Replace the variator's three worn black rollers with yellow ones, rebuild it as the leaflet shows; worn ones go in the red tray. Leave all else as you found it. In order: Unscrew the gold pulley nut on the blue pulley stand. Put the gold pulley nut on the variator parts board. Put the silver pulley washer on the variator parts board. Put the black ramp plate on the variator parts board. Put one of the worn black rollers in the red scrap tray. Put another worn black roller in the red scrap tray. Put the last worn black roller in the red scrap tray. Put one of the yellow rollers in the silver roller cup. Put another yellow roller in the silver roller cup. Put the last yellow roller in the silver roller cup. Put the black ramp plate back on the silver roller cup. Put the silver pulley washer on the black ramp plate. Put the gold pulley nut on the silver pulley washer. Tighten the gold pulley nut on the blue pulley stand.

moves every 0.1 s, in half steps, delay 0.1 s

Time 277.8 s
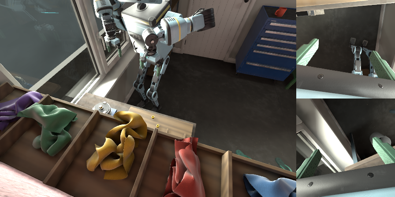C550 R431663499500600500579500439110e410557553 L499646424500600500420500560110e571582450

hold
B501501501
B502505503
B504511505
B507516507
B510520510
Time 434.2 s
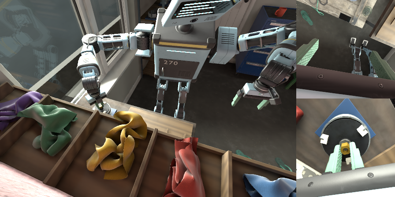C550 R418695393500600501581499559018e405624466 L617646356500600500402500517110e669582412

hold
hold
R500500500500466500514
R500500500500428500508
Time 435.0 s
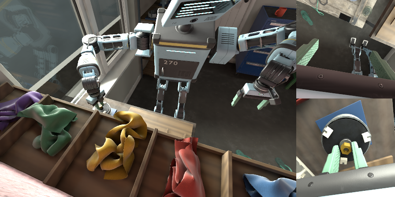C550 R418695393500600501539499592026e405625466 L617646356500600500402500517110e669582412

R500500500499386502500
R500498500500388500500
R500500500500388500500
R500500500500388500500e500496500
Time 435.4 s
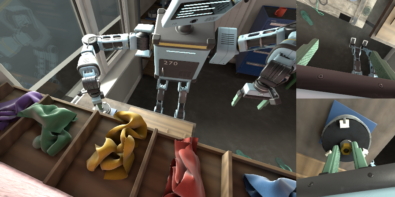C550 R418695393500600501456499590026e405624466 L617646356500600500402500517110e669582412

R500500500500386500500
R501500498500386500500
R502502501500388500500
R500500500500388500500
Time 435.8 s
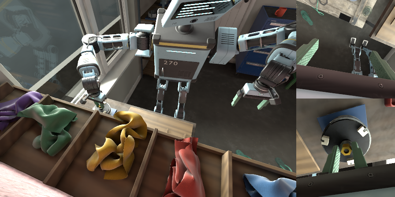C550 R418696393500600501403500526026e405624466 L617646356500600500402500517110e669582412

R500500500500386500500e500496500
R500500500500386500500
R500498500500388500500
R499500502500388500500
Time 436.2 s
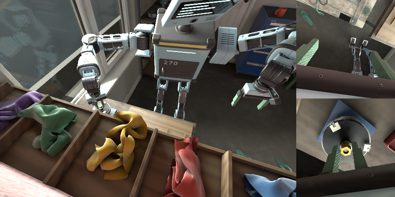C550 R418695393500600500417500444026e405624466 L617646356500600500402500517110e669582412

R500500500500386500500
R500502500500386500500e500494500
R500500500500388500500
R500498500500388500500
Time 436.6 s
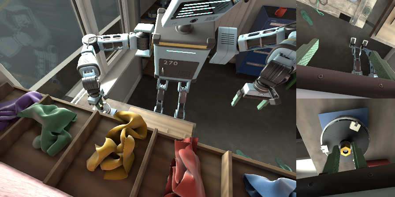C550 R418696393500600500488501401026e405624466 L617646356500600500402500517110e669582412

R500502500502386501500
R498500499500386500500
R500500500500392500500
R500500500500430500500
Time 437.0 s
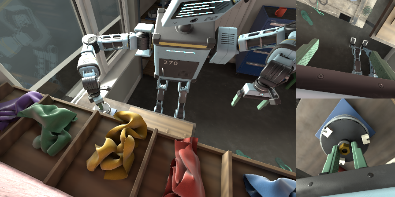C550 R418696393500600501567500426026e405625466 L617646356500600500402500517110e669582412

R500500500500474500500
hold
hold
R500500500500506500487
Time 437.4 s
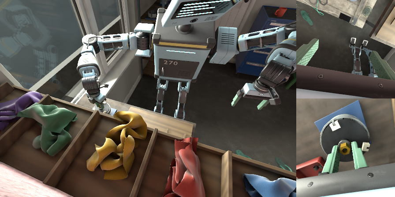C550 R418695393500600500586500450026e405625467 L617646356500600500402500517110e669582412

R500500500500516500500e500492497
R503500500500538500500
R503500500500562500500
R503500500500586500494
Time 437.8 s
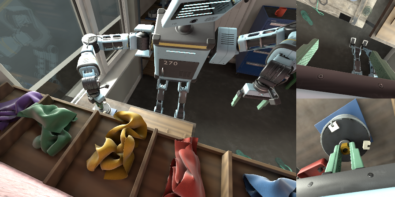C550 R418696393500600501578500438018e405624466 L617646356500600500402500517110e669582412

R503500500500604500500
R503500500500612500500
R503500500500614500500e501496496
R504500498500614500500
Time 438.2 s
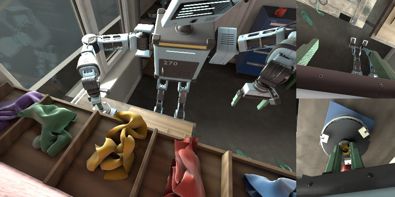C550 R418696393500600501517501401018e405625467 L616646356500600500402500517110e669582412

R502500497500614500500
R502500497498614499500
R502500497498614499500
R502500497500614500500
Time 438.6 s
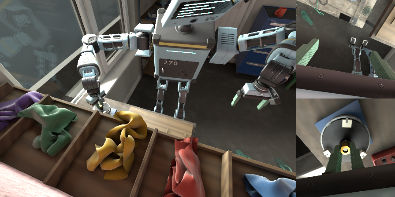C550 R418696393500600501437501422018e405624467 L616646356500600500402500517110e669582412

R502500497499614502500e500494500
R502500497499616502500
R501500496498614499500
R501500496498614499500
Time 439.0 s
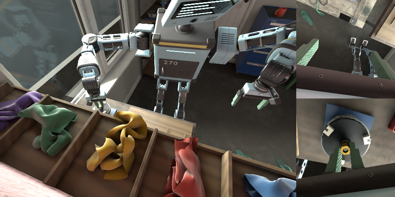C550 R418696393500600501400500497018e405624466 L616646356500600500402500517110e669582412

R501500496499614502500
R501500496499614502500e500496497
R501500496499614502500
R500500497499614502500
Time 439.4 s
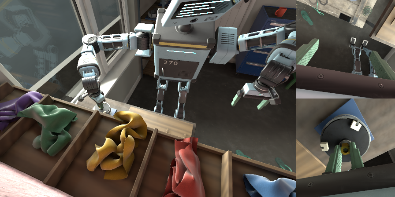C550 R418696393500600501431499573018e405624466 L617646356500600500402500517110e669582412

R500500497497614500500
R500500497499614502500
R500500497500614500500e501496496
R500500497498614499500
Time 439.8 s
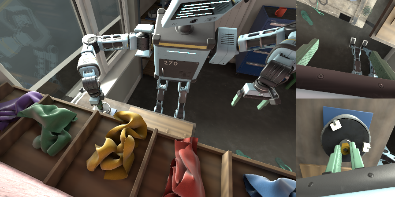C550 R418696393500600501510499600018e405625466 L617646356500600500402500517110e669582412

R500500497500614500500
R501500498500608500500
R501500498499570502500
R500500500500526500500
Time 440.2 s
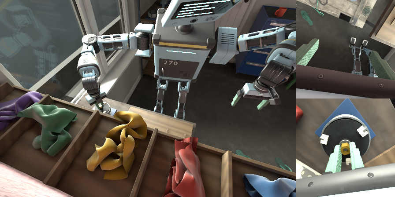C550 R418696393500600501581499559018e405625466 L617646356500600500402500517110e669582412

hold
hold
R500500500500466500515
R500500500500430500508e500494500
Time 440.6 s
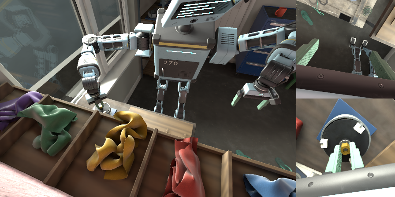C550 R418696393500600501587499549018e405625466 L617646356500600500402500517110e669582412

R500500500500406500500
R500500500500394500500
R499502502500388500500
R500500500500386500500
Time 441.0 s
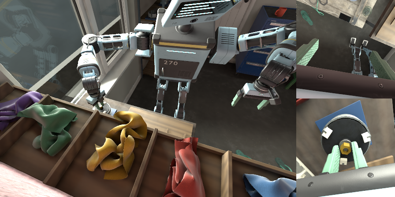C550 R418696393500600501539499592026e405624466 L617646356500600500402500517110e669582412

R500500500500386500500e500496500
R500498500500386500500
R500498500500388500500
R500502500500388500500
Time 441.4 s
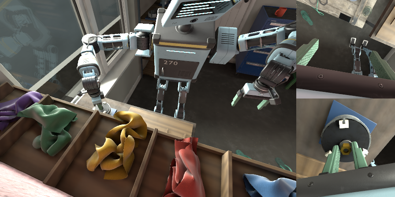C550 R418696393500600501456499590026e405624466 L617646356500600500402500517110e669582412

R500502500500386500500
R500500500500386500500e500496500
R500500500500388500500
R500498500500388500500
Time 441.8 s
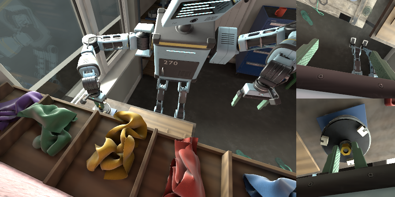C550 R418696393500600501403500526026e405624467 L617646356500600500402500517110e669582412

R500500500500386500500
R500500500500386500500
R500500500500388500500e500494497
R500500500500388500500
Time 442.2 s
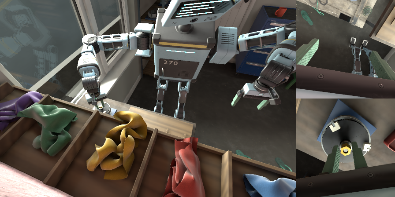C550 R418696393500600500417500444026e405625467 L617646356500600500402500517110e669582412

R500498500500386500500
R500500500500386500500
R500502500500388500500
R500502500500388500500
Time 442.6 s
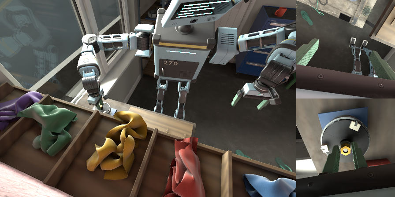C550 R418696393500600500487500401026e405624467 L617646356500600500402500517110e669582412

R500500500500388500500e500494500
R500500500502386501500
R498498499500392500500
R500500500500430500500
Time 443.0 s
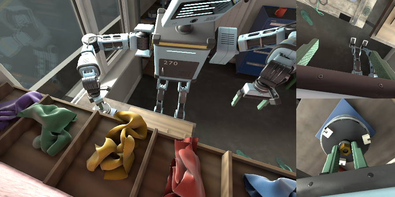C550 R418696393500600501566500425026e405624466 L617646356500600500402500517110e669582412

R500500500500474500500
hold
R500500500
R500500500500500500487
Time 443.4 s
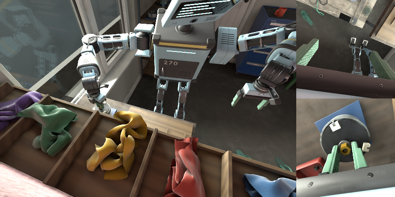C550 R418696393500600501586500449026e405624466 L617646356500600500402500517110e669582412

R500500500500504500500
R500500500500514500500
R500500500500536500500
R500500500500560500500
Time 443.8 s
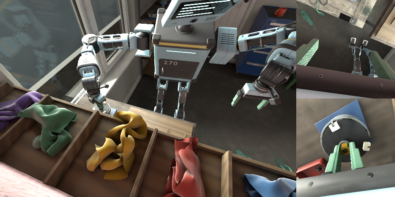C550 R418696393500600501582500442018e405624466 L617646356500600500402500517110e669582412

R500500500500584500494
R500500500500602500500e500494500
R501500498500612500500
R501500498500614500500
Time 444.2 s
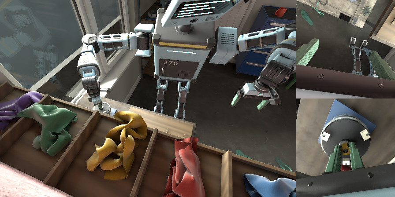C550 R418696393500600501528501404018e405624466 L617646356500600500402500517110e669582412

R501500498500612500500
R501500498500612500500
R501500498500612500500
R501500498500612500500e500494500
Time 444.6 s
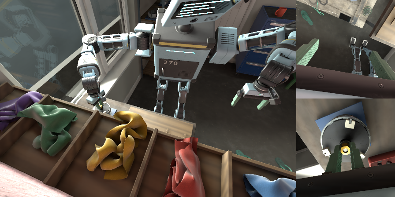C550 R418696393500600501447501415018e405625466 L617646356500600500402500517110e669582412

R501500498499614502500
R501500498500614500500
R501500498500612500500
R501500498500612500500
